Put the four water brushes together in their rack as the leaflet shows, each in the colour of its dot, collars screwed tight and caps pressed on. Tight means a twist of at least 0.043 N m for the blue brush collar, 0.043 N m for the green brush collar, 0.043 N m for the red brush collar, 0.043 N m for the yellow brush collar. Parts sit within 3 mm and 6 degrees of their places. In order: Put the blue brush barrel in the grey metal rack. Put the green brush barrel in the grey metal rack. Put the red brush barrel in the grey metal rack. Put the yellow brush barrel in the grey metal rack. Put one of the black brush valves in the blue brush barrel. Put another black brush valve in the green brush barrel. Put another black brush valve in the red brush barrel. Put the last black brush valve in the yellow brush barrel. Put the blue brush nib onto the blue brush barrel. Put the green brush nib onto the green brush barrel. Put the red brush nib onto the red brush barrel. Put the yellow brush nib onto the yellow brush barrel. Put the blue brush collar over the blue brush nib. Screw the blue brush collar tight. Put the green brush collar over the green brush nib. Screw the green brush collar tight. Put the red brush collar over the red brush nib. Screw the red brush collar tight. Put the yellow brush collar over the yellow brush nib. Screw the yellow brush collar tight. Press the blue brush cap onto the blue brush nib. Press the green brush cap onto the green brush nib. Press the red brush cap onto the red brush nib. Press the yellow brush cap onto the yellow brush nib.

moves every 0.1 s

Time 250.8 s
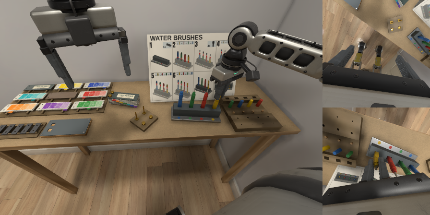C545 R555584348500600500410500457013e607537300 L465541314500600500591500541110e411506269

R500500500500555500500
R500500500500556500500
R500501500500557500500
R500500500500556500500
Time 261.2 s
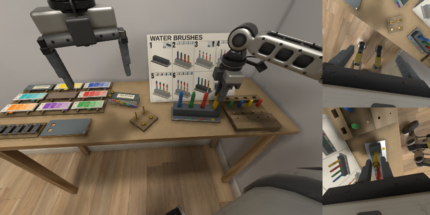C545 R555585348500600500499500400024e607538299 L465542314500600500591500541110e411506269

R500491500
R500486500500496500500
R501484501500489500500
R505485502500483500500
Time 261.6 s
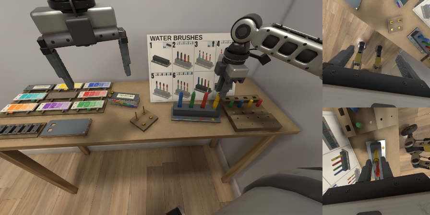C545 R555579348500600500510500400024e607538300 L465542314500600500591500541110e411506270

R510487503500481500500
R514492504500481500500
R516498505500482500500
R516503505500482500500
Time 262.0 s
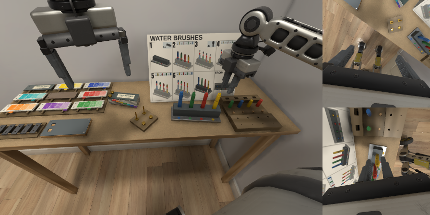C545 R561576350500600500537500407024e608536298 L465542314500600500591500541110e411506270

R517506505500481500500
R516508505500481500500
R516508505500481500500
R515509505500481500500
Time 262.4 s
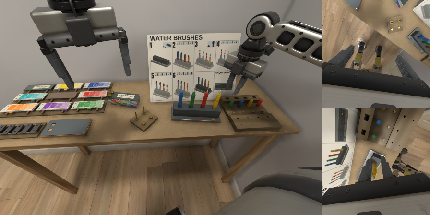C545 R568580352500600500562500421024e611534295 L465542314500600500591500541110e411506269

R515510505500482500500
R514510505501482500500
R514510505501481500500
R514511504500481499500
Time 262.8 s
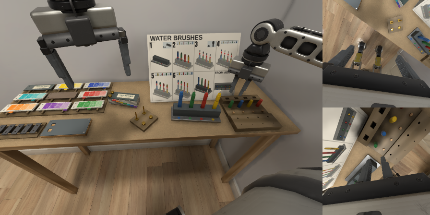C545 R574584354500600500581500441024e612533293 L465541314500600500591500541110e411506270

R514511504500481499500
R514511504500481500500
R514511504500481500500
R513511505500481500500
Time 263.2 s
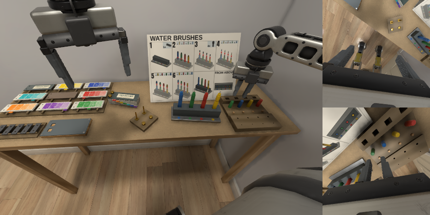C545 R580589356500600500594500466024e613533292 L465541314500600500591500541110e411506270

R513511505500482500500
R513512504500482500500
R514511504500481500500
R513510504500482500500
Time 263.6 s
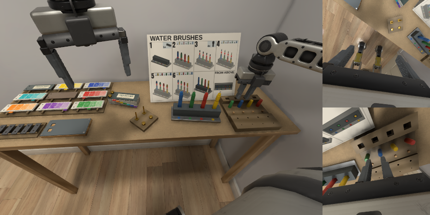C545 R586594358500600500600500493024e613533292 L465541314500600500591500541110e411506270

R512509504500485500500
R508506503501489500500
R504503501
R501500500
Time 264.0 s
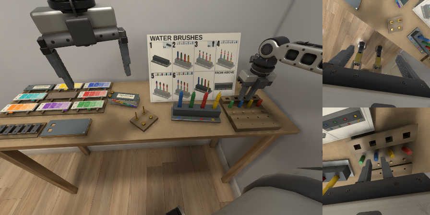C545 R589596359500600500600500506024e613533291 L465541314500600500591500541110e411506269

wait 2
R500500500
R500501500
R500505500
R500511500
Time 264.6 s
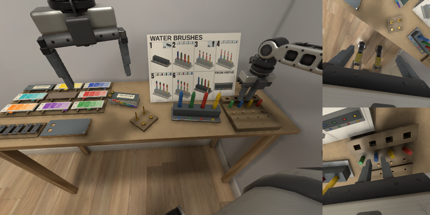C545 R589597359500600500600500506024e613533291 L465542314500600500591500541110e411506270

R500517500
R500519500
R500516500
R499510500
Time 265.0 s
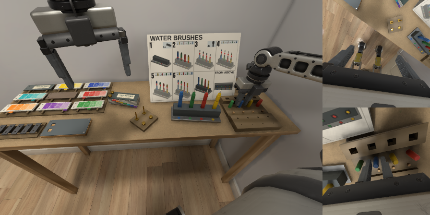C545 R589604359500600500600500506024e612535292 L465542314500600500591500541110e411506269

R499504500
R500501500
hold
R501500500500500500476
hold
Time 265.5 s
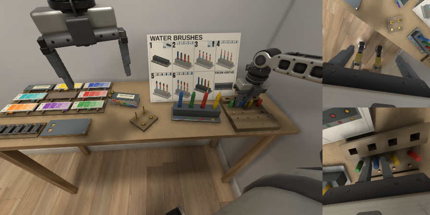C545 R589605359500600500600500506019e612535292 L465542314500600500591500541110e411506269

R500500500
hold
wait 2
R500497500
R500493500
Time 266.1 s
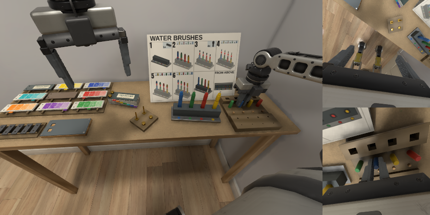C545 R589604359500600500600500506013e612535292 L465542314500600500591500541110e411506269

R500488500
R499484500
R494477499
R488471498499501500500
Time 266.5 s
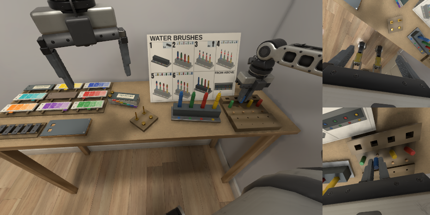C545 R587596359500600500600500506013e613534291 L465542314500600500591500541110e411506269

R476465497499502500500
R464464496500503500500
R456467495500503499500e491505515
R453470495e486504521
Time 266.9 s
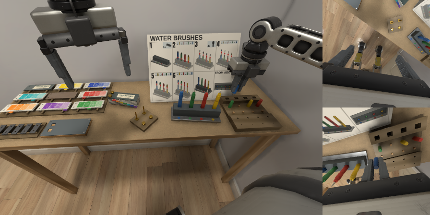C545 R571581357501600500600499502013e610535295 L465541314500600500591500541110e411506270

R451474494499502500500e482508523
R449477494499503501500e479510525
R448481494500503501500
R447482494500503500500
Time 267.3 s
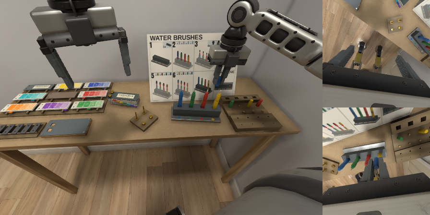C545 R549571354500600500600500498013e601538306 L465541314500600500591500541110e411506269

R446486493e470498527
R445490493500502500500e468490526
R447496494500503501500e470488522
R452502495e473488518
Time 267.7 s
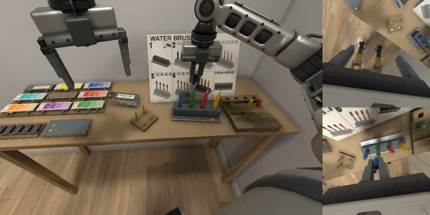C545 R526568352500600500600500494013e588536317 L465542314500600500591500541110e411506270

R466506496500501501500e480491512
R480507498500501500500
R492505499
R498503500
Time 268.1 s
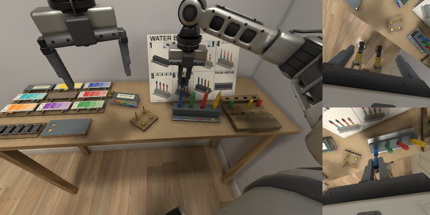C545 R519571351500600500600500493013e581534321 L465542314500600500591500541110e411506270

R500501500
hold
hold
R500502500
R499505501
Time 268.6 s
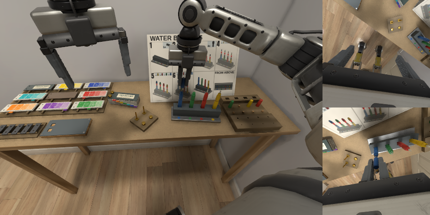C545 R519571351500600500600500493013e582534321 L465542314500600500591500541110e411506269

R499506501
R500506500
R500506499
R500506500
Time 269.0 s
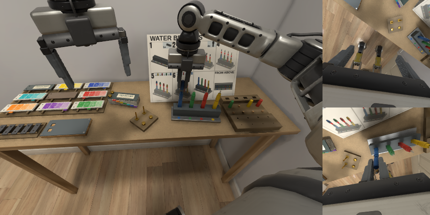C545 R518574351500600500600500493013e582535321 L465542314500600500591500541110e411506270

R500505500
R500505500
R500506500
R501506500
